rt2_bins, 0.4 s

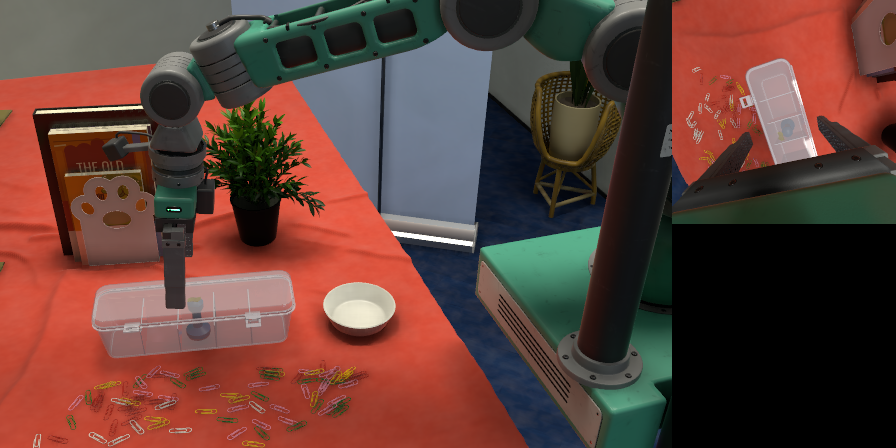R 289 569 112, -1 9 -100, 98 -21 -3, 110. Camera -611 615 746, 81 -24 -54, -28 -96 0

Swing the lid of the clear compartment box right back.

0 130 131 127 128 124 137 0
